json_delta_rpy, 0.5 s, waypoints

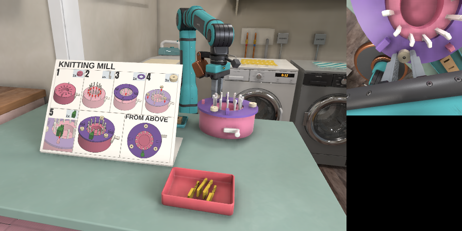R 474 170 113, 0 0 -100, 89 -46 0, 24. Camera 1497 213 399, -92 -20 -35, -21 98 1

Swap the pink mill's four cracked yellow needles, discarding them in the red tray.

{"arm": {"position": {"x": 0.4, "y": 0.2, "z": 3.9}, "grip": 0.36}}
